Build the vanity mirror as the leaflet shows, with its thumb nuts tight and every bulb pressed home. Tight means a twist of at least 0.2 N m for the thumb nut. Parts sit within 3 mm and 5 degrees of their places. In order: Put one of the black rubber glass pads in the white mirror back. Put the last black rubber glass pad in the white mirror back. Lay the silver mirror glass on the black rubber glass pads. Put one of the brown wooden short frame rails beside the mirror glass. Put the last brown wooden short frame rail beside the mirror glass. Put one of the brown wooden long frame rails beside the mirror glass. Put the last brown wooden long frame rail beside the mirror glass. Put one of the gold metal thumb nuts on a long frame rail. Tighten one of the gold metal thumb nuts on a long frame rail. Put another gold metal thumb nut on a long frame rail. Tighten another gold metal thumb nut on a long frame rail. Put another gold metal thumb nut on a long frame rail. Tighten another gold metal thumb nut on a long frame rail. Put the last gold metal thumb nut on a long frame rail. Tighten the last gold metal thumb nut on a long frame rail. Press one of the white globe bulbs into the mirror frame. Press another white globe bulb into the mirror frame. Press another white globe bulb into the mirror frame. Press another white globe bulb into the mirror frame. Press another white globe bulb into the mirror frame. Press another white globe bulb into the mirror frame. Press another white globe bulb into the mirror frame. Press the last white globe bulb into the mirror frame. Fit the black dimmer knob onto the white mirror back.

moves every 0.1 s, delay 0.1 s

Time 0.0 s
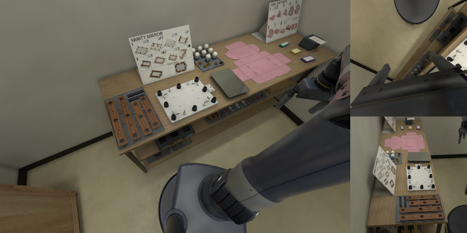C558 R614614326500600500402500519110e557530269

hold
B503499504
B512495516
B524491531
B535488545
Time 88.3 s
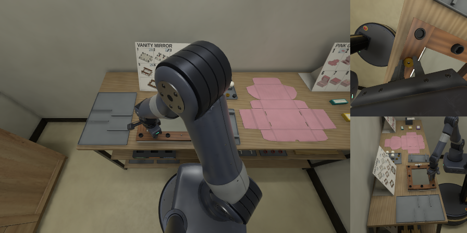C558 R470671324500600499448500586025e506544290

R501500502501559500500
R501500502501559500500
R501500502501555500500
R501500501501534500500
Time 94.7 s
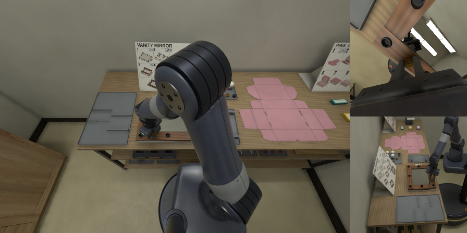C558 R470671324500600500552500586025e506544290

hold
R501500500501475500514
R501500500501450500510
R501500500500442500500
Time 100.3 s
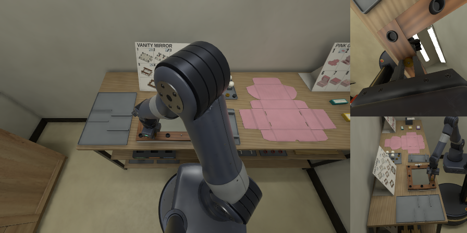C558 R470672324500600500534500594025e505544291

R500499501501512500500
hold
hold
R500499500501477500515
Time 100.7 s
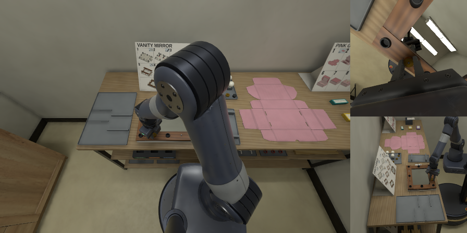C558 R470672324500600500552500585025e505544290

R500499500501453500510
R501499500500445500500
R502500500500446500500
R501500500500446500500
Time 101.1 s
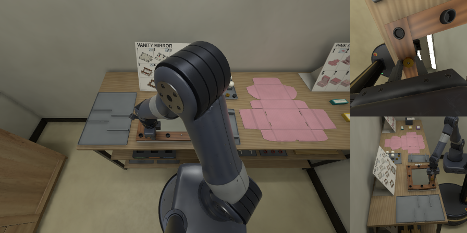C558 R470672324500600500489500599035e505544290

R501500499500446500500
R501500500500445500500
R501499500500445500500
R501499500500445500500
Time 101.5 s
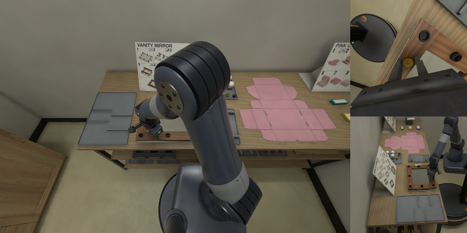C558 R471672325500600500419500559035e505544290

R500499500500446500500
R500500500500446500500
R501500499500445500500
R501499499500446500500
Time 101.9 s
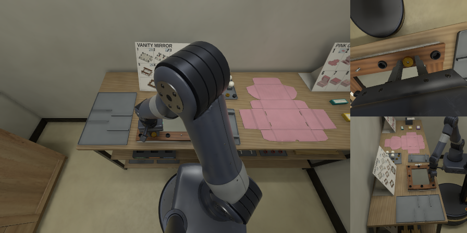C558 R470672325500600500402500480035e505544291

R501499499500446500500
R501499500501445500500
R501499500501445500500
R501499500500445500500
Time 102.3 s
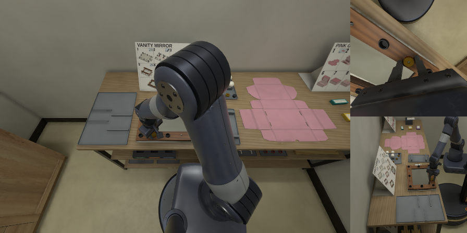C558 R470672325500600501448500414035e506544290

R501500499500445500500
R501500500500445500500
R501499500500445500500
R501499500500445500500
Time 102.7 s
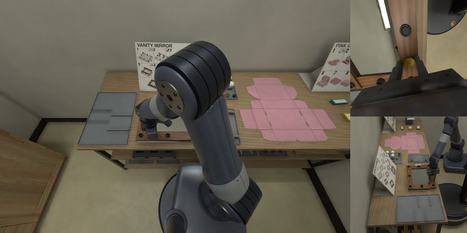C558 R470672325499600500529500404035e506544290

R501500499501449500500
R501500499501469500500
R501499499500493500478
R501499500500522500500
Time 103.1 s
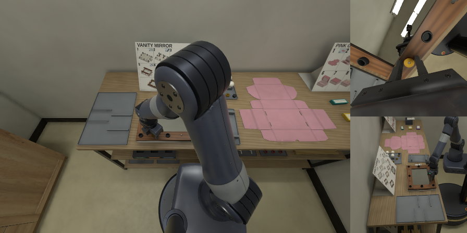C558 R471672324499600500577501436034e506544290

R501499500500544500500
R500499500500554500500
R500500501500557501500
R500499501500557501500
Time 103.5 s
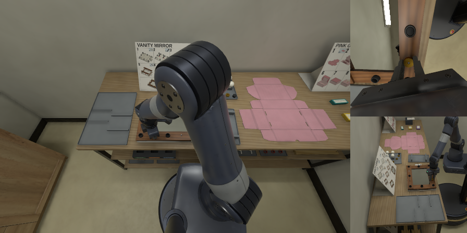C558 R471672324500600500523500403025e506544290

R500499501500556500500
R499499501500556500500
R499499501500556501500
R499499501500557501500
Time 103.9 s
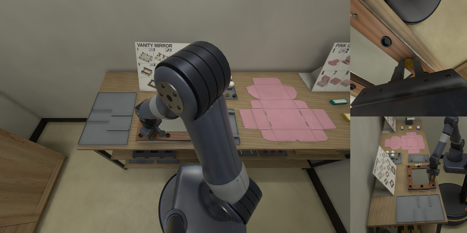C558 R471672324500600500442500418025e505544290

R499499501500556501500
R499499501501555501500
R499499501501557501500
R500499502500557501500
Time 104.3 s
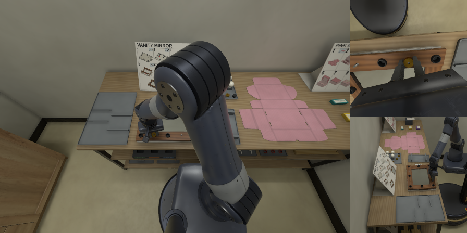C558 R471672324500600500401500489025e505544290

R500499502500557501500
R500499502501556500500
R500499501500557500500
R499499500500557501500
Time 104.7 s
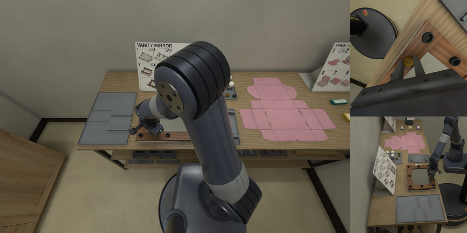C558 R471672324501600500426500567026e505544290

R499499500501556501500
R499499501501556501500
R500499501500553501500
R501499501500533500500
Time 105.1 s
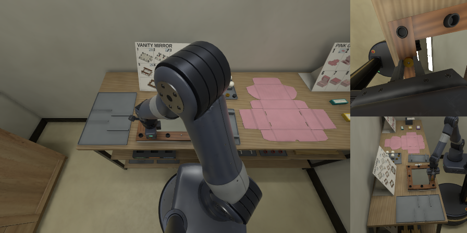C558 R470672324500600500500500600025e505544290

hold
hold
hold
R500499501500501500515
R500499501500501500511
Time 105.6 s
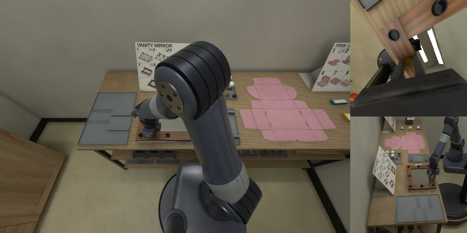C558 R471672324500600500519500598025e506544290

hold
hold
R503494500
R506483502
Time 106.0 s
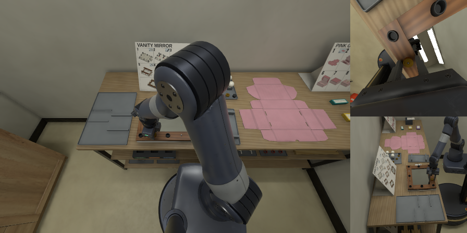C558 R470672324500600500519500598036e505544290

R517478509500497501500
R532482520500493500500
R545489529500491500500
R551495533500489500500
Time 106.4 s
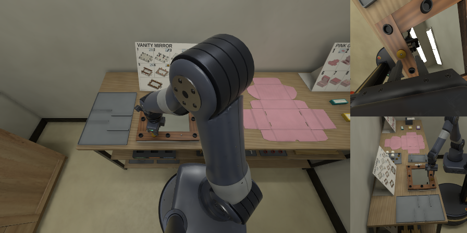C558 R478664329500600500515500599036e513540289

R553498535501488500500
R553499537501488499500
R553499536500488499500
R555499534500488499500
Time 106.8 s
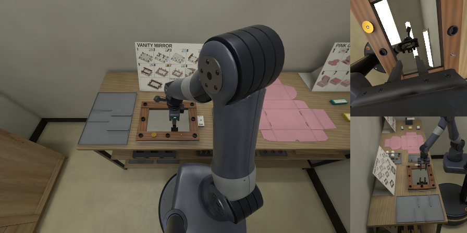C558 R500663345499600500497500600036e524540295

R556499533501489500500
R554499533501489500500
R553500534500488499500
R553502535500488499500
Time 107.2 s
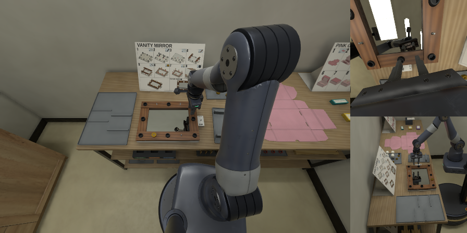C558 R524662360499600500480500598036e534542303

R554502535501488499500
R553500535501488499500
R554499535500488499500
R555499535500489500500
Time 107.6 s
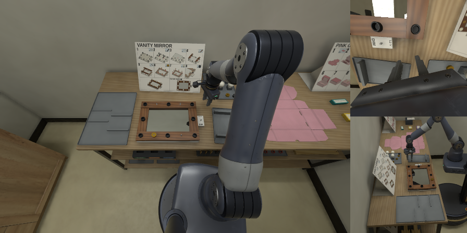C558 R547663375499600500463500593036e545548312

R554499534501489500500
R554500535501488499500
R552504535501489499500
R548510534501491500500
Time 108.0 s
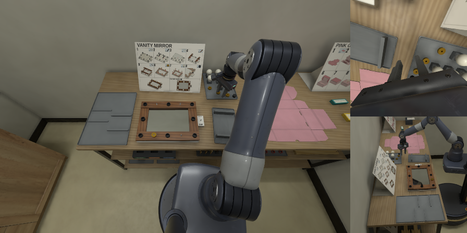C558 R571663391499600500447500585036e556559321

R536515526500494500500
R522518515500497499500
R510514506501499499500
R503506502
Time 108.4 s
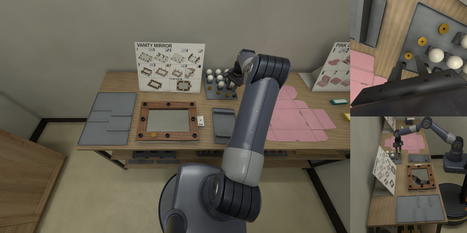C558 R587669402499600499438500579036e565574330

hold
hold
hold
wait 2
R499499498
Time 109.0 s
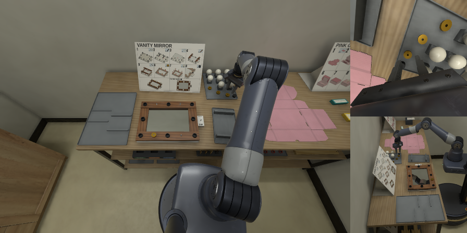C558 R588671403500600500438500579036e566575330

hold
hold
hold
R500507499
R499515498
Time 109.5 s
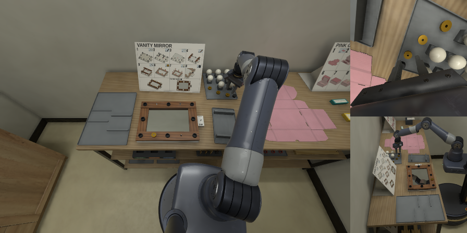C558 R587671403500600500438500579036e565575330

R499519498
R499516498500499500500
R500514498
R500511498
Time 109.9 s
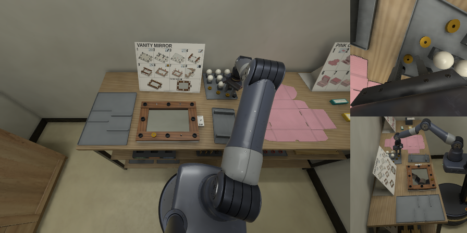C558 R587678403500600500438500578036e566578332

hold
R500501499
R500501499500500500463
hold
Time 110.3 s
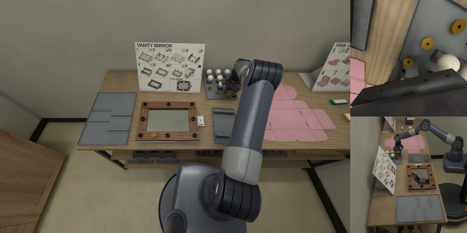C558 R587681403500600500438500578036e566579333

R500501499
hold
hold
hold
R500487499
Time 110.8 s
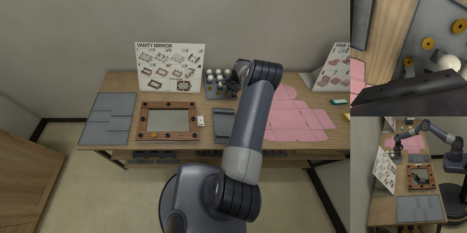C558 R587681402500600500438500578025e566580333

R498474498500498500500
R490464490500485500500
R479465480500469500500
R471477472500456500500
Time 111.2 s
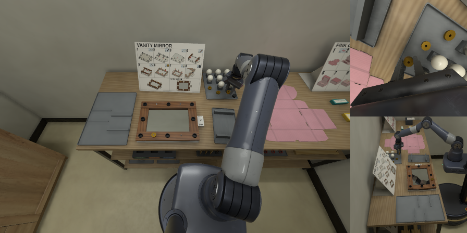C558 R584670400500600500426500567025e564573329

R466492466500448500500
R463499464500445500500
R463499464500444500500
R464498464499444500500
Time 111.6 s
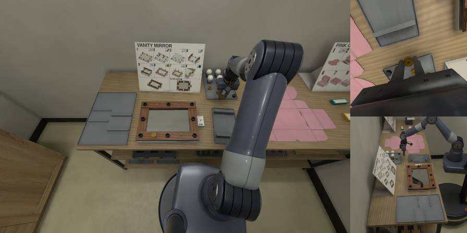C558 R569667385500600501400500494025e556558320

R464497464499444500500
R464498463500443500500
R464499463500444501500
R463498463499444501500
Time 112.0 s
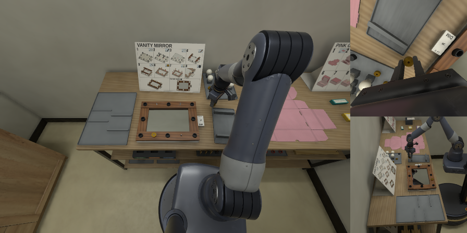C558 R553666369500600501440501420025e548548311

R464498464500444500500
R464499464500444500500
R464500463500444500500
R464500464500444500500
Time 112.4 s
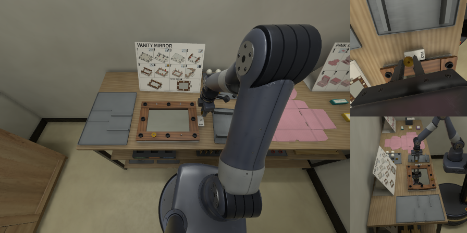C558 R536666354500600500521500402025e541541302

R464500464500444501500
R463500464499443501500
R463500465500444500500
R465499466500446500500
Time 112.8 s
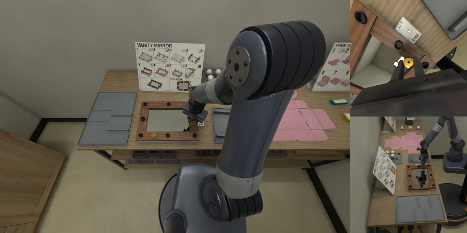C558 R520666338500600500588500453025e533537294

R468498468499450501500
R475498474499461501500
R483499484500475501500
R492500492500488501500
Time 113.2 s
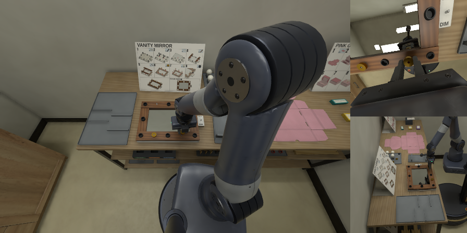C558 R508666325500600500598500518025e527535286

hold
R501499500500500500500
hold
hold
hold
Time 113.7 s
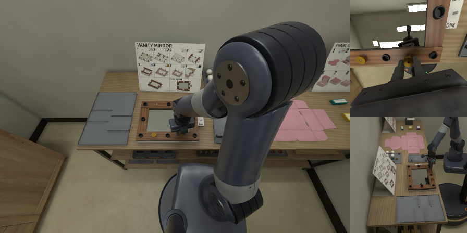C558 R506666324500600500597500524025e526535285

hold
hold
R502500500
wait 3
R501503500
R501507500
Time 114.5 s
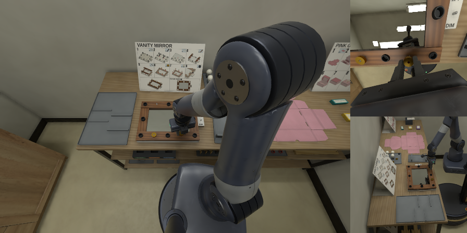C558 R506666324500600500597500524025e526535285

R501508500
R501507500
R501506500
R501506500500504500500
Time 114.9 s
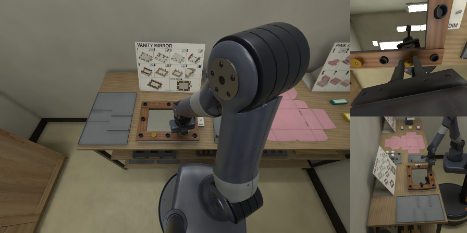C558 R507670324500600500597500524025e525536288

R501503500500525500500
R501501500500547500500
R501501499500556500500
R501501499500559500500
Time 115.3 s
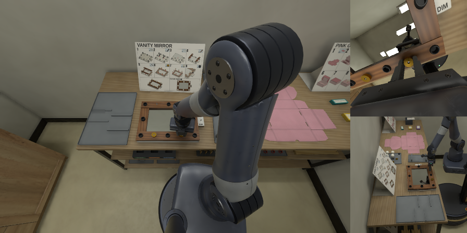C558 R507671325500600500597500477025e524537290

R501500499500559500500
R500500499500560500500
R500501499500560500500
R500501499500558500500
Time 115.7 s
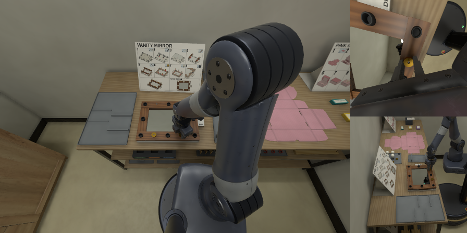C558 R507671324500600500542500409025e524537290

R500501499500558501500
R500501499500559501500
R500501500500560500500
R500501500500559500500
